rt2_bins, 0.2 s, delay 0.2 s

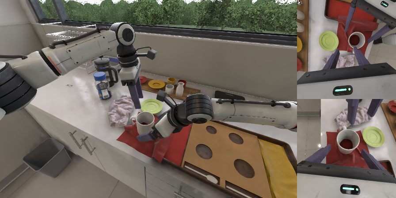R 470 -32 57, 41 43 -81, 73 -68 1, 128. L 548 16 145, -2 -15 -99, -99 15 0, 60. Base. Head -3 39. Camera 156 -5 471, 78 -4 -63, -5 -100 0

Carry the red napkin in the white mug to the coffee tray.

0 130 130 131 128 128 120 16 132 128 125 132 128 150 152 128 128 128 128 128
